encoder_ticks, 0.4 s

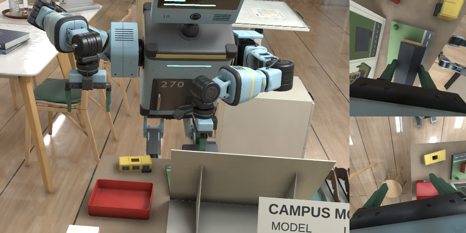R joints 6 123 35 110 118 -83 36, 458 -364 971, 0 0 -100, 0 100 0, 110. L joints 130 8 -92 78 -84 90 -21, 546 -9 864, 0 0 -100, -100 1 0, 55. Torso joints 304. Base. Camera 1783 -279 1568, -90 13 -43, 12 99 5
2118,3448,2450,3297,3395,1099,2455,110,3523,2139,996,2937,1094,3069,1811,55,304,0,0,2048

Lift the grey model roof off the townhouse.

2118,3448,2450,3297,3395,1099,2455,110,3530,2139,1001,2934,1100,3077,1809,44,304,0,0,2048
